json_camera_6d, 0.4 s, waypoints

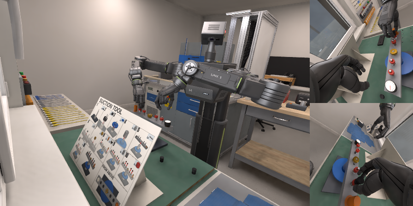R -84 14 934, -8 96 27, 33 28 -90, 26, tips 13 20 105, 20 59 106, 5 59 105, -8 34 55, -18 32 50. L 43 20 731, -8 95 29, 100 6 6, 25, tips 12 -21 104, 20 -58 106, 5 -58 105, -8 -34 55, -18 -33 50. Base. Camera 1273, 8 -96 -27
{"right": {"position": [-0.084, 0.014, 0.934], "rotation": [0.942, -0.018, 0.335, 0.326, 0.281, -0.903], "gripper": 0.026, "thumb": [0.013, 0.020, 0.105], "index": [0.020, 0.059, 0.106], "middle": [0.005, 0.059, 0.105], "ring": [-0.008, 0.034, 0.055], "little": [-0.018, 0.032, 0.050]}, "left": {"position": [0.043, 0.020, 0.731], "rotation": [-0.036, -0.293, 0.955, 0.996, 0.063, 0.057], "gripper": 0.025, "thumb": [0.012, -0.021, 0.104], "index": [0.020, -0.058, 0.106], "middle": [0.005, -0.058, 0.105], "ring": [-0.008, -0.034, 0.055], "little": [-0.018, -0.033, 0.050]}, "base": [0.000, 0.000, 0.000]}

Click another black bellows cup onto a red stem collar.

{"right": {"position": [-0.104, -0.013, 0.914], "rotation": [0.953, -0.010, 0.303, 0.293, 0.281, -0.914], "gripper": 0.026, "thumb": [0.013, 0.020, 0.105], "index": [0.020, 0.059, 0.106], "middle": [0.005, 0.059, 0.105], "ring": [-0.008, 0.034, 0.055], "little": [-0.018, 0.032, 0.050]}, "left": {"position": [0.043, 0.093, 0.729], "rotation": [-0.018, -0.282, 0.959, 0.997, 0.069, 0.039], "gripper": 0.029, "thumb": [0.012, -0.018, 0.104], "index": [0.020, -0.060, 0.106], "middle": [0.005, -0.060, 0.105], "ring": [-0.008, -0.034, 0.055], "little": [-0.017, -0.033, 0.050]}, "base": [0.000, 0.000, 0.000]}
